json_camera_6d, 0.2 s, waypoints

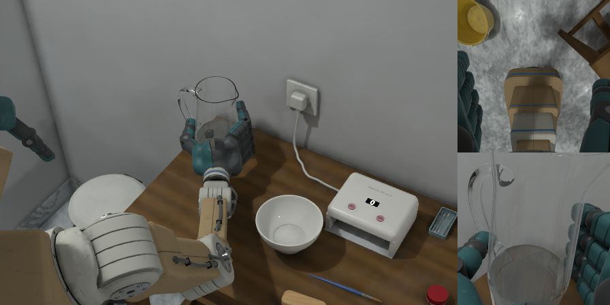R -26 -72 1914, 1 -70 71, 99 -9 -11, 104, tips 0 -69 180, 43 61 183, 14 61 183, -14 61 183, -43 61 183. L -496 17 1669, 4 72 69, 98 -18 13, 156, tips 0 97 180, 43 -93 183, 14 -93 183, -14 -93 183, -43 -93 183. Camera 1388, -4 -71 -70
{"right": {"position": [-0.026, -0.072, 1.914], "rotation": [-0.141, -0.707, -0.693, 0.990, -0.090, -0.110], "gripper": 0.104, "thumb": [0.000, -0.069, 0.180], "index": [0.043, 0.061, 0.183], "middle": [0.014, 0.061, 0.183], "ring": [-0.014, 0.061, 0.183], "little": [-0.043, 0.061, 0.183]}, "left": {"position": [-0.496, 0.017, 1.669], "rotation": [-0.217, -0.667, 0.713, 0.975, -0.181, 0.128], "gripper": 0.156, "thumb": [0.000, 0.097, 0.180], "index": [0.043, -0.093, 0.183], "middle": [0.014, -0.093, 0.183], "ring": [-0.014, -0.093, 0.183], "little": [-0.043, -0.093, 0.183]}}

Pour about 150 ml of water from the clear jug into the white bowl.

{"right": {"position": [-0.026, -0.072, 1.914], "rotation": [-0.142, -0.707, -0.692, 0.990, -0.092, -0.109], "gripper": 0.089, "thumb": [0.000, -0.045, 0.180], "index": [0.043, 0.048, 0.183], "middle": [0.014, 0.048, 0.183], "ring": [-0.014, 0.048, 0.183], "little": [-0.043, 0.048, 0.183]}, "left": {"position": [-0.496, 0.017, 1.669], "rotation": [-0.217, -0.667, 0.713, 0.975, -0.180, 0.127], "gripper": 0.156, "thumb": [0.000, 0.097, 0.180], "index": [0.043, -0.093, 0.183], "middle": [0.014, -0.093, 0.183], "ring": [-0.014, -0.093, 0.183], "little": [-0.043, -0.093, 0.183]}}
